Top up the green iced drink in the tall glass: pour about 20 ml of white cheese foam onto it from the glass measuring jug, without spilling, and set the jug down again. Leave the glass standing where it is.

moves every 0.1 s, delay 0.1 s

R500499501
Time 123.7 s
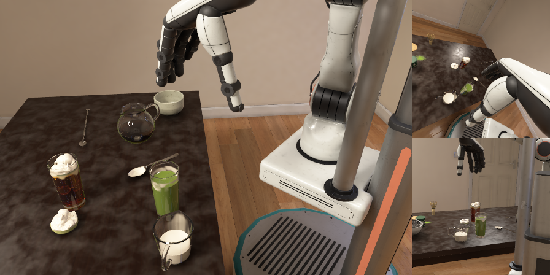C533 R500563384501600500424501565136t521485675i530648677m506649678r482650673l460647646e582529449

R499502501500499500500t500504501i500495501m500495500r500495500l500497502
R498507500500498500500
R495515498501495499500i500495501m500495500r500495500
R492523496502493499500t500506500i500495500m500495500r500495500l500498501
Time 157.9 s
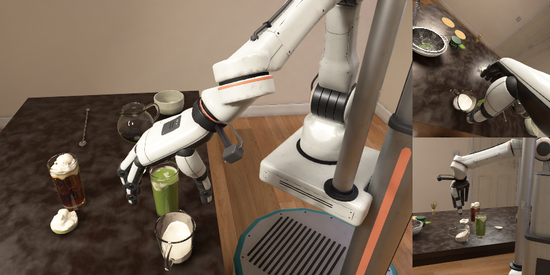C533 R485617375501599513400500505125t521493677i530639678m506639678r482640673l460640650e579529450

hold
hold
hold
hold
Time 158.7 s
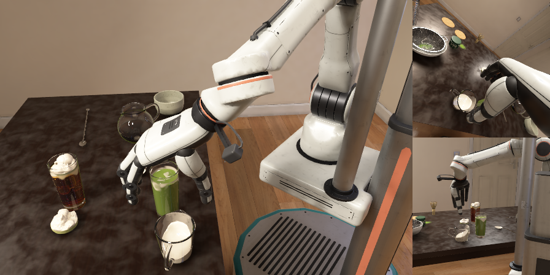C533 R485617376501599513400500505125t521493677i530639678m506639678r482640673l460640650e579529450

hold
hold
hold
hold
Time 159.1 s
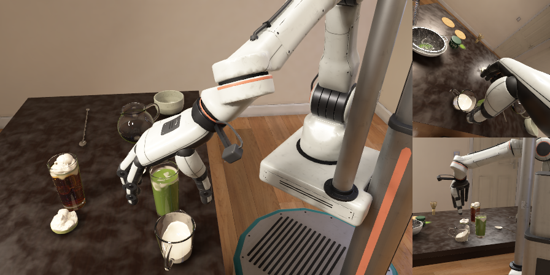C533 R485617376501599513400500505125t521493677i530639678m506639678r482640673l460640650e579529450

hold
hold
hold
hold
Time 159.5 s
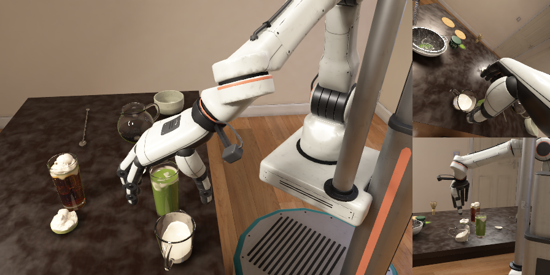C533 R485617376501599513400500505125t521493677i530639678m506639678r482640673l460640650e579529450

done
